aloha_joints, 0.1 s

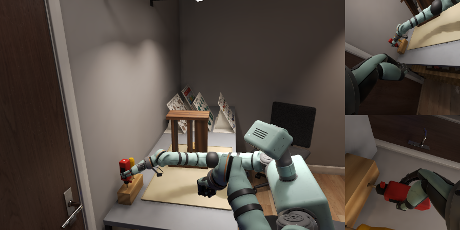R joints 90 37 -42 59 55 -39 -30, 846 -122 152, 84 -23 -50, 37 91 20, 40, tips -3 11 103, 19 62 106, 6 66 106. L joints 99 98 -29 125 145 -97 54, 414 209 288, 4 -3 -100, -77 64 -5, 0, tips 29 -54 86, 17 -35 53, 5 -33 53. Torso joints 111. Base. Camera 358 921 821, 21 -93 -31, -98 -21 -4
[1.723, 1.705, -0.500, 2.180, 2.536, -1.689, 0.942, 0.00, 0.029, -0.054, 0.086, 0.017, -0.035, 0.053, 0.005, -0.033, 0.053, 1.573, 0.647, -0.729, 1.034, 0.959, -0.678, -0.529, 0.50, -0.003, 0.011, 0.103, 0.019, 0.062, 0.106, 0.006, 0.066, 0.106, 0.111, 0.000, 0.000, 0.000]

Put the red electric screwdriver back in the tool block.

[1.723, 1.704, -0.500, 2.179, 2.536, -1.689, 0.942, 0.00, 0.029, -0.054, 0.086, 0.017, -0.035, 0.054, 0.005, -0.034, 0.053, 1.573, 0.646, -0.729, 1.033, 0.959, -0.678, -0.530, 0.64, 0.002, 0.004, 0.103, 0.018, 0.072, 0.105, 0.005, 0.073, 0.105, 0.111, 0.000, 0.000, 0.000]
